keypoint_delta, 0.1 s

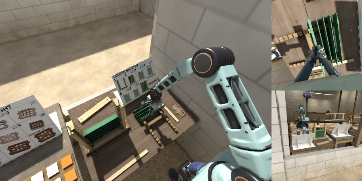R 136 837 432, 0 100 0, -55 1 84, 4. Base. Camera 948, 1 79 61, 100 -1 0

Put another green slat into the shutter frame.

R499487501499500502504500495 B500500500
